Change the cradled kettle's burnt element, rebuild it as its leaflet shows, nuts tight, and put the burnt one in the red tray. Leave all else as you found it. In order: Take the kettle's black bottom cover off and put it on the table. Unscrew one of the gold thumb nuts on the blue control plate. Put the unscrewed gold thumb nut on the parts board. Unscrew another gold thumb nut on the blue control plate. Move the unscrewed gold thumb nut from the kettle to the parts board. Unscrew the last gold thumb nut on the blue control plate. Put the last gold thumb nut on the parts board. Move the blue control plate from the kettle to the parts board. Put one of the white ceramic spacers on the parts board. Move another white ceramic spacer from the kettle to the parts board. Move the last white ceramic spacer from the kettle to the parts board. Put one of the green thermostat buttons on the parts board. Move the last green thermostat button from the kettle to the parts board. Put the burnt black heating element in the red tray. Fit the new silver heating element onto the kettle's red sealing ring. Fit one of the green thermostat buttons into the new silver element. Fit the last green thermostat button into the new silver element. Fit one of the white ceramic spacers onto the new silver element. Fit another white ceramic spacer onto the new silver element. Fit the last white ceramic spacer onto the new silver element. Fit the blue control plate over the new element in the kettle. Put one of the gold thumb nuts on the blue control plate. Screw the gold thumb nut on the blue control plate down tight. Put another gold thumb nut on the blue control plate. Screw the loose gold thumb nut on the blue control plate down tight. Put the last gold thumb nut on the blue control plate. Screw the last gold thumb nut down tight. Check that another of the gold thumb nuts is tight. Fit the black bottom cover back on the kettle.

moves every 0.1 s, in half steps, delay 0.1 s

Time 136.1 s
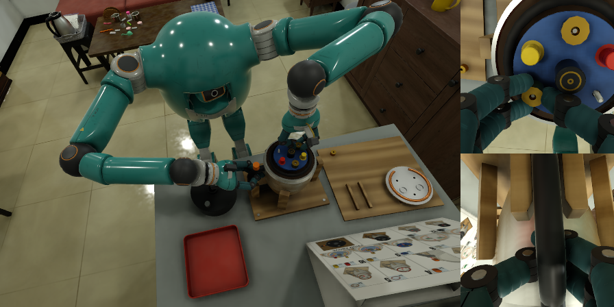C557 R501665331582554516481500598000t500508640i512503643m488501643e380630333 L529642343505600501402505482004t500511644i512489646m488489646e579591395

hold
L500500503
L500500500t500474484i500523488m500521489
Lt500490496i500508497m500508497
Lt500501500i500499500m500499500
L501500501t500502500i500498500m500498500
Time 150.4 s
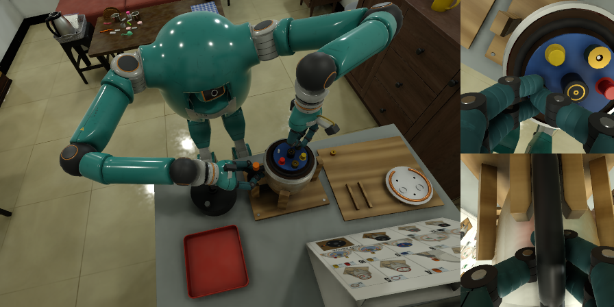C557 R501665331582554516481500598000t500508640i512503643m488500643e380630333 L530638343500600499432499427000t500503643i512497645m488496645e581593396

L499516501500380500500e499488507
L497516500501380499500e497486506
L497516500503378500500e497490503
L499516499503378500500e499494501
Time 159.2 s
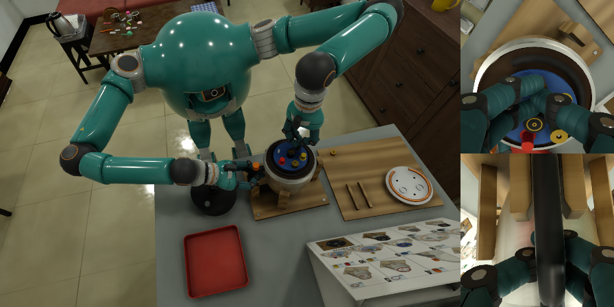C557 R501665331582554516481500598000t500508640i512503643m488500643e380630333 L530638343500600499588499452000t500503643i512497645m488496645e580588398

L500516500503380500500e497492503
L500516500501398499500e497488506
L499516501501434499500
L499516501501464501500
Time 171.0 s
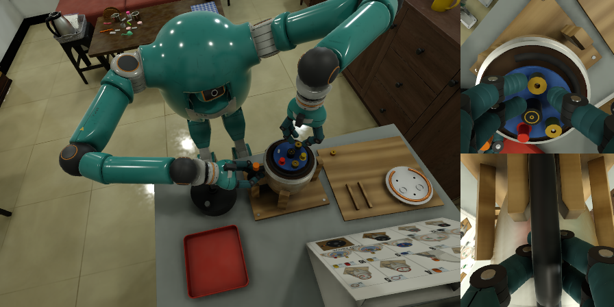C557 R501665331582554516481500598000t500513638i512500642m488498642e380630333 L530635343499600501574501433017t500517646i512484647m488484647e578582400

L499496499501608501500
L499496499501608501500
L499498499501610501500e499506493
L497498500501608501500e497498497
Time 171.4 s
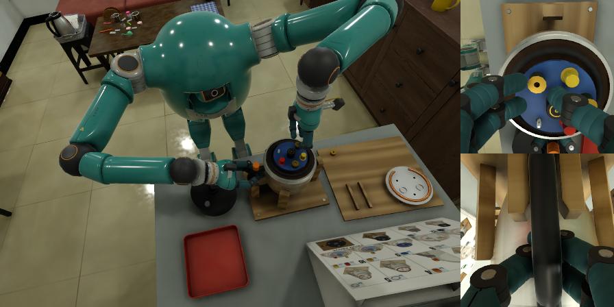C557 R501665331582554516481500598000t500513638i512500642m488498642e379630333 L530635343500600502492502400017t500517646i512483647m488484647e578584398

L497496500501608501500
L499498499501608501500
L500500500501608499500e500506494
L500498500501610499500
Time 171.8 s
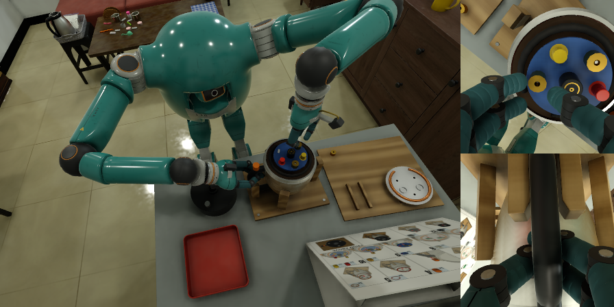C557 R501665331582554516481500598000t500513639i512500642m488498642e380630333 L530634343501600503429503430017t500517646i512483647m488484647e578585397

L497496500500610500500
L499498499500608500500e504510499
L500498500500608500500
L500498500500608500500
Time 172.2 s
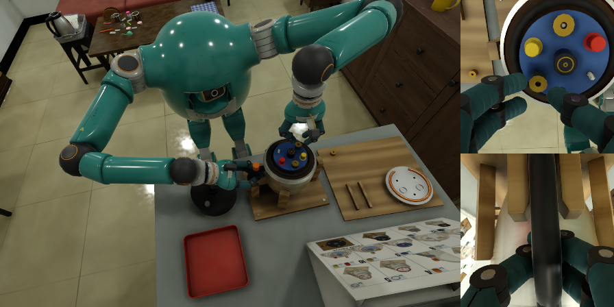C557 R501665331582554516481500598000t500513638i512500642m488498642e380630333 L530633343504600500400504504017t500517646i512483647m488484647e578587397

L500500500500608500500e506508503
L499500499500608500500
L499498499500598500500
L500500500500558500500
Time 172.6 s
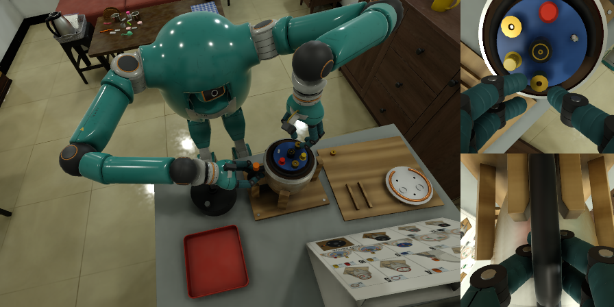C557 R501665331582554516481500598000t500513638i512500642m488498642e380630333 L530633343503600496440505580017t500517646i512483647m488484647e580590397

L500500500500520500500
L499500499
hold
L497504500
L496516504
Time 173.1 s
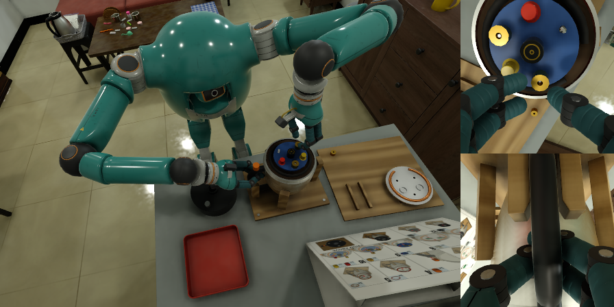C557 R501665331582554516481500598000t500513639i512500642m488498642e380630333 L530633343503600496448505585017t500517646i512483647m488484647e580590397

L496528507e504500507
L499534504e506504506
L499530501
L500518500
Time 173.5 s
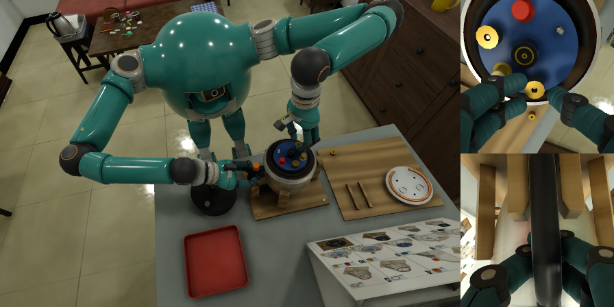C557 R501665331582554516481500598000t500513638i512500642m488498642e380630333 L530638344503600496448505585017t500517646i512483647m488484647e581591398

hold
hold
Lt500495500i500505500m500505500
hold
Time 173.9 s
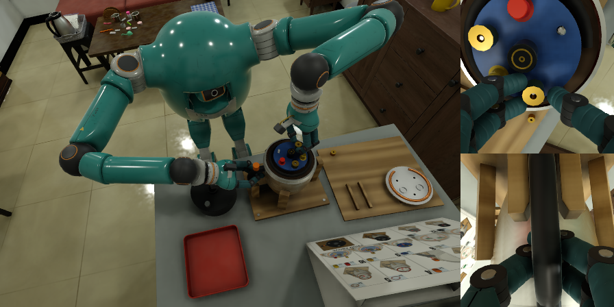C557 R501665331582554516481500598000t500513638i512500642m488498642e380630333 L530641344503600496447505585016t500517646i512483647m488484647e582592398

Lt500495500i500505500m500505500
Lt500499499i500502499m500501499
Lt500493497i500506498m500505498
L497502500t500487494i500510496m500509496
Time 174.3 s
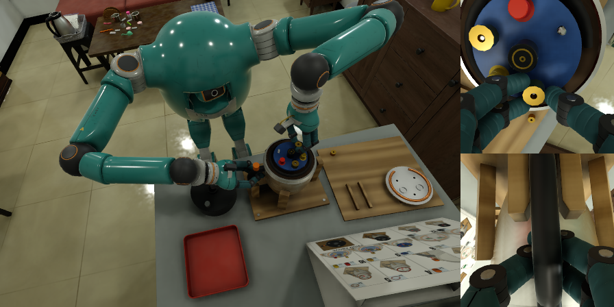C557 R501665331582554516481500598000t500513639i512500642m488498642e380630333 L530640344503600496447505585011t500514646i512486647m488487647e582592398

Lt500485493i500512495m500511495
Li500512495m500510496
Li500513495m500511496
Rt500518484
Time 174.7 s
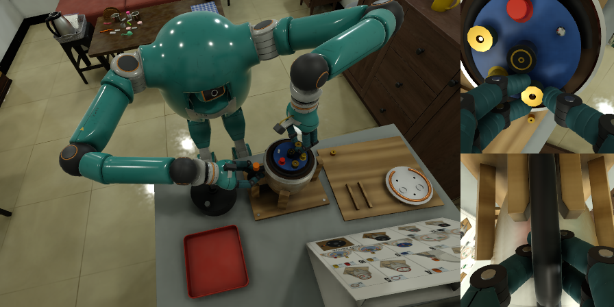C557 R501665331582554516481500598000t500513638i512500642m488498642e380630333 L530641344503600496447505585007t500512644i512486647m488488646e581592398

hold
hold
L500500500t500483492i500516493m500513494
L500500500500498500500t500473484i500525488m500522489
L500500500500478500500t500466477i500530483m500528485
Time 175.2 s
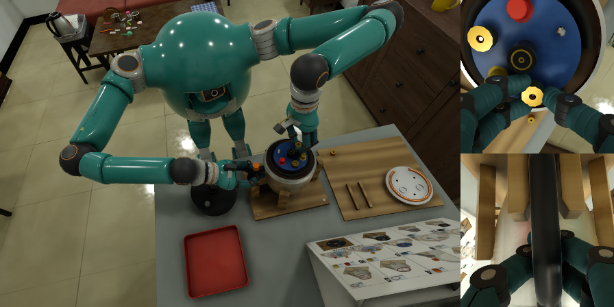C557 R501665331582554516481500598000t500513638i512500642m488498642e380630333 L530641344503600496447505585006t500511644i512487646m488489646e582592398

Rt500519483 L501500501500456500500i500530483m500528485
L500498503500444497500i500531483
L500500503500446497500
Rt500519482 L500500503501468499500
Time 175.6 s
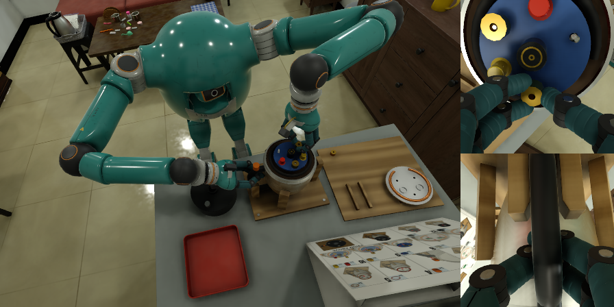C557 R501665331582554516481500598000t500513639i512500642m488498642e380630333 L530641344504600496427505568005t500510644i512487646m488490646e581592397

L501500504500488500500
Rt500518484
hold
L503500503503496500500
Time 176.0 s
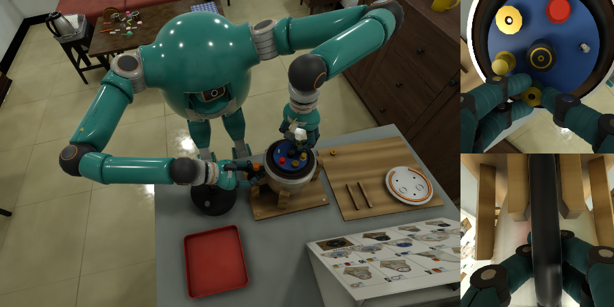C557 R501665331582554516481500598000t500513638i512500642m488498642e380630333 L529641344504600496417506556004t500510644i512487646m488490646e581591397

L500500503503478500500e496490501
L499500501501456499500
L499500501501446499500
L499500501501444499500
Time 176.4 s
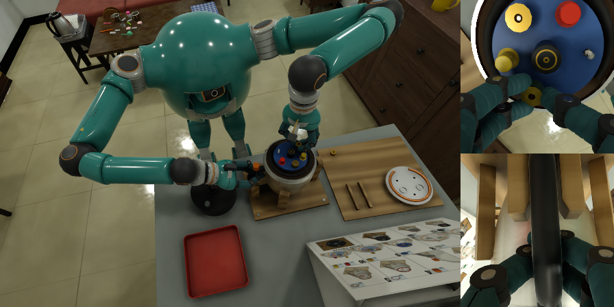C557 R501665331582554516481500598000t500513638i512500642m488498642e380630333 L529641344505600498409505541004t500510644i512487646m488490646e580590397

Rt500519483 L497500503501442499500
L497500503501442499500
L497500503501444499500
Rt500519482 L497500503500448500500
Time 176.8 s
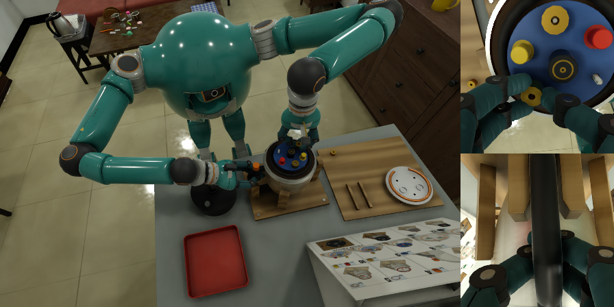C557 R501665331582554516481500598000t500513639i512500642m488498642e380630333 L529641344505600500400505500004t500510644i512487646m488490646e579589396

L499500504500466500500e497492503
Rt500518484 Li500532482
hold
hold
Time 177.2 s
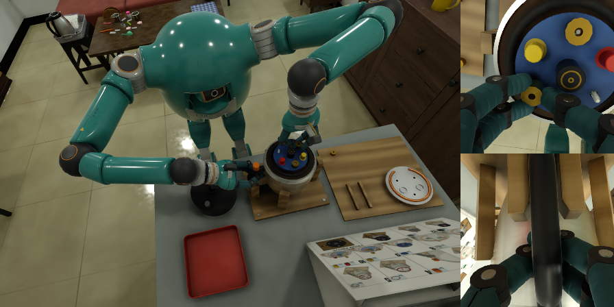C557 R501665331582554516481500598000t500513638i512500642m488498642e380630333 L529641343505600501403505475004t500510644i512487646m488490646e579588396

L497500503
L499500501t500475485i500525487m500521489
Lt500491496i500509497m500507497
Lt500501500i500499500m500499500
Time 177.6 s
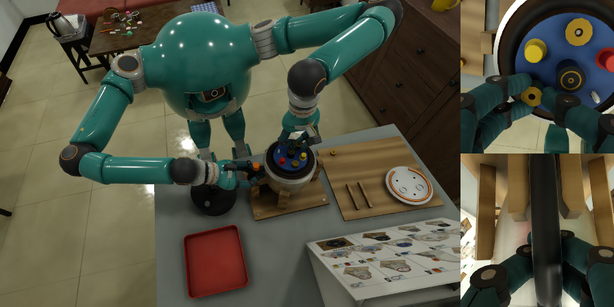C557 R501665331582554516481500598000t500513638i512500642m488498642e380630333 L529641343505600501403505475005t500511644i512487646m488490646e578588396

Rt500518483i500481489 L499500501t500502500i500498500m500498500
Li500498500m500498500
Rt500519483
L500498500
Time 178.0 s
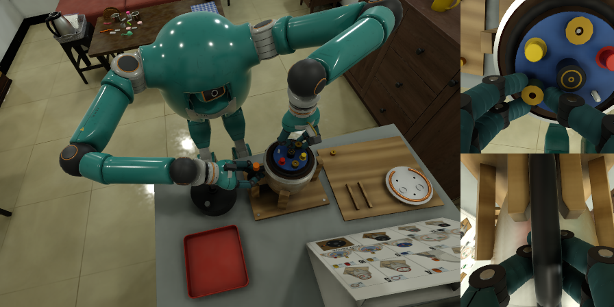C557 R501665331582554516481500598000t500512638i512500642m488498642e380630333 L529641343505600501403505475011t500513644i512484647m488487646e578588396

Rt500519484i500482489 L500494500
L499488499i500501499
L499482499
L499478499500506500500t500500499
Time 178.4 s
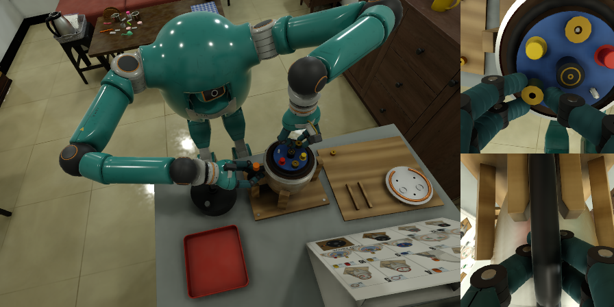C557 R501665331582554516481500598000t500513638i512500642m488498642e379630333 L529638343505600502403505475011t500514644i512484646m488487646e578588396

Rt500519483 L499482499500536500500
L499488499500568500500
L500490500500582500500e503502503
L500488500500584500500e503502503
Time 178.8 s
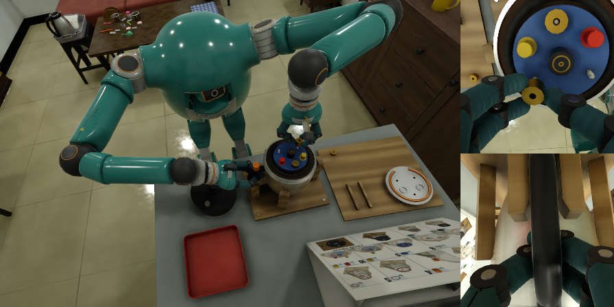C557 R501665331582554516481500598000t500513639i512500642m488498642e380630333 L529635343505600499402505517012t500514643i512484646m488487646e578588396

L500488500500584500500e504504504
Rt500519482 L501492499501584501500e506504506
L501494499501584501500
L503496497500578500500
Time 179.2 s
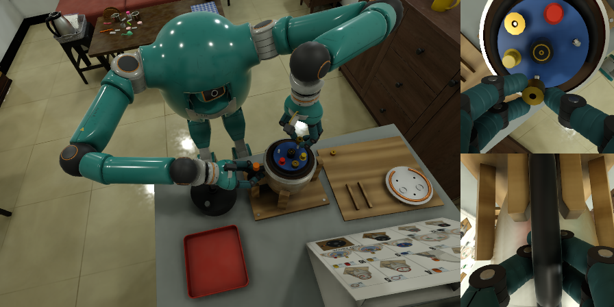C557 R501665331582554516481500598000t500513638i512500642m488498642e380630333 L529633343504600497425505566012t500514643i512484646m488487646e579589397

Rt500519484 L501500499500550500500
Rt500518484 L500500500500518500500
hold
hold
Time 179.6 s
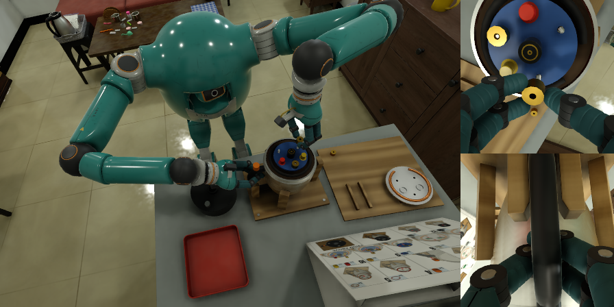C557 R501665331582554516481500598000t500513638i512500642m488498642e380630333 L530633343503600495448505585012t500514643i512484646m488487646e580590397

Lt500499502i500499500m500504500
hold
Lt500503501
Rt500519483 Lt500500499i500502500m500500499
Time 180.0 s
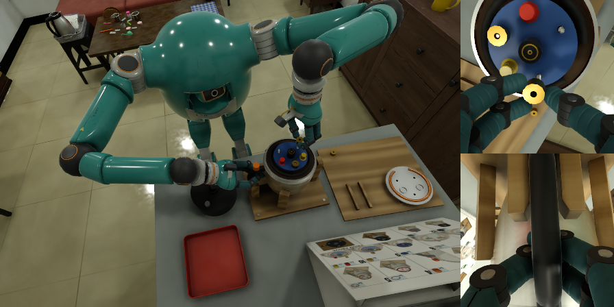C557 R501665331582554516481500598000t500513638i512500642m488498642e380630333 L530633343503600495448505585012t500515645i512483646m488489646e580590397

Lt500496498i500505499m500501499
Lt500495498i500505499m500502499
Rt500519482 Lt500499501i500502500m500501501
Lt500499502i500503501m500503501
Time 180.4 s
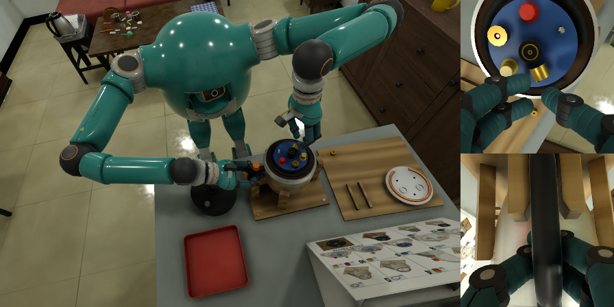C557 R501665331582554516481500598000t500513638i512500642m488498642e380630333 L530633343503600495448505585006t500512644i512487646m488490645e580590397

Rt500519484 Lt500499502i500503501
Rt500518484 Lt500496500i500504500m500504500
Lt500495500i500505500m500504500
L499500499500488500500t500506500i500495500m500492500
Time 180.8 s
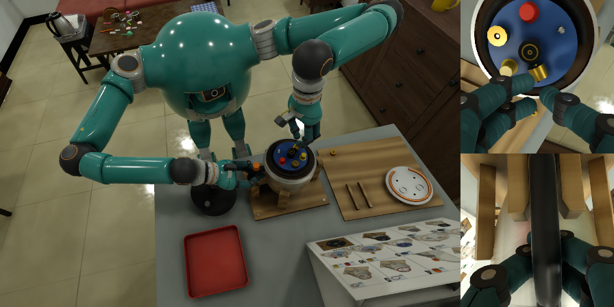C557 R501665331582554516481500598000t500513638i512500642m488498642e380630333 L530633343503600495448505585000t500509645i512491646m488494646e580590397

L499500499500448500500t500514500i500487500m500484500
L497500497501410501500e490486496
L496500499501394501500
L496500499500394500500
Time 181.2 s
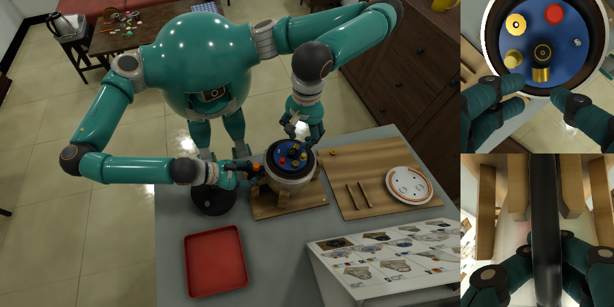C557 R501665331582554516481500598000t500513638i512500642m488498642e380630333 L529633343504600498410504544026t500522645i512479646m488479646e579588397

Rt500519483 L497500497500394500500
L496500496500392500500e493488499
L494500497500392500500
L494500497500394500500
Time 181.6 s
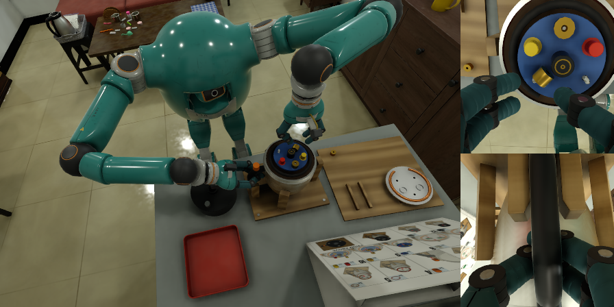C557 R501665331582554516481500598000t500513638i512500642m488498642e380630333 L529633343503600501406503466028t500523645i512478646m488478647e577586396

L497500497499394501500e496488504
L497500497497394500500
Rt500518484 L496500499499392499500
L496500499500392500500e497488506
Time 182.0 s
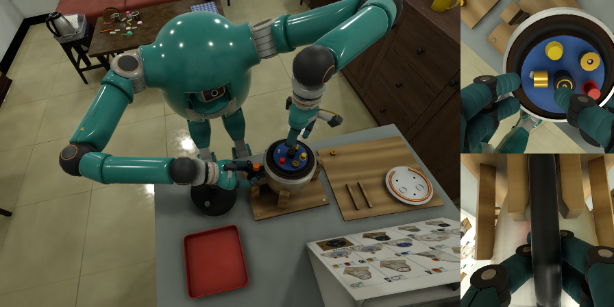C557 R501665331582554516481500598000t500513638i512500642m488498642e380630333 L528633342501600502450502413028t500523645i512478646m488478647e577584397

L497500497497394500500
L496500499499394499500
L496502499499394499500e496488507
Rt500519483 L497502497499394499500
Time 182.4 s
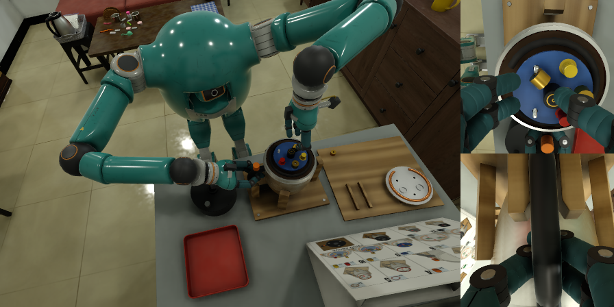C557 R501665331582554516481500598000t500513638i512500642m488498642e380630333 L528633342499600501528501404028t500523645i512478646m488478647e576582398

L499502499499392499500
L499500499499406499500e494486506
Rt500519482 L497500500499446499500
hold
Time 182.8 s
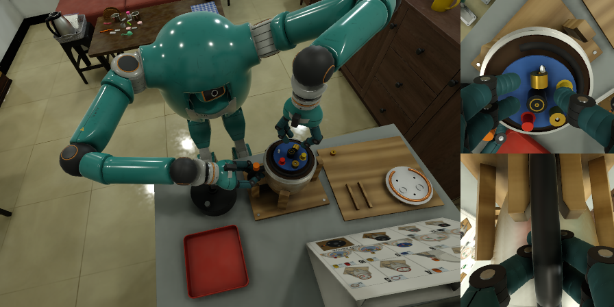C557 R501665331582554516481500598000t500513638i512500642m488498642e380630333 L527633342500600499584500446028t500523645i512478646m488478647e575580399

Rt500519484
Rt500518484
L499504499501500499500
L499518499
L499530499503500500500
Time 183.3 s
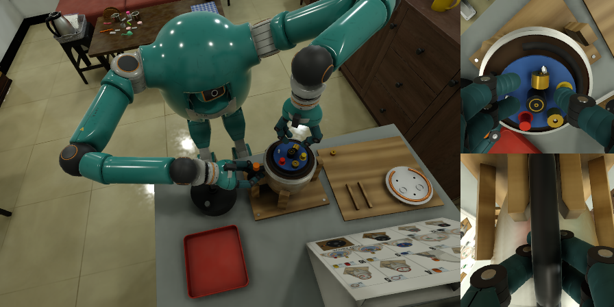C557 R501665331582554516481500598000t500513638i512500642m488498642e380630333 L527634342500600500585500448028t500523645i512478646m488478647e575579399

L499534499
L497530500
L496516501
Rt500519483 L496504501
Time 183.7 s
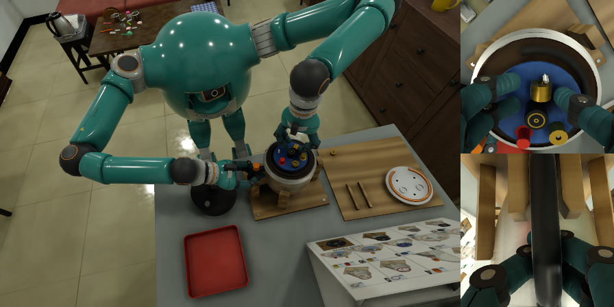C557 R501665331582554516481500598000t500513638i512500642m488498642e380630333 L527641342500600501585500448028t500523645i512478646m488478647e576581398

L493500501
hold
L496500501
Lt500499500i500501500m500502500
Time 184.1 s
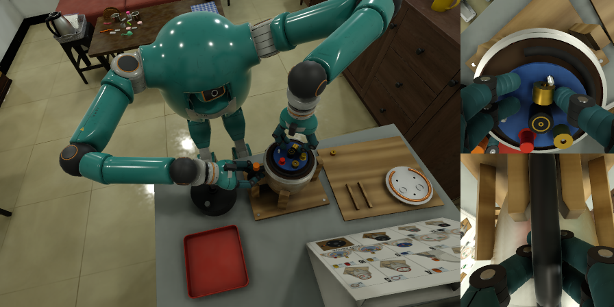C557 R501665331582554516481500598000t500513638i512500642m488498642e380630333 L526641342500600501585500448028t500523645i512478646m488478647e576581398

Rt500518484 Lt500495500i500505500m500505500
hold
Lt500495500i500505500m500505500
Lt500495500i500505500m500505500
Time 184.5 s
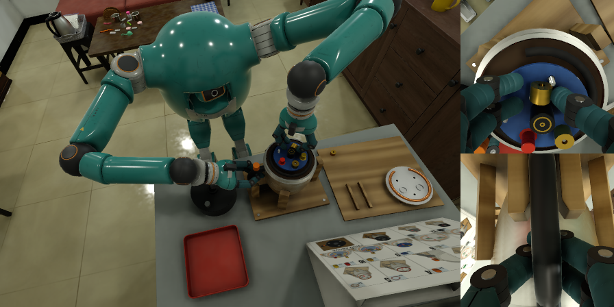C557 R501665331582554516481500598000t500513638i512500642m488498642e380630333 L526641342500600501585500448021t500519645i512481647m488481647e576581398

Lt500495500i500505500m500505500
Lt500495500i500505500m500505500
Rt500519483 Lt500501500i500500499m500505500
Lm500505500
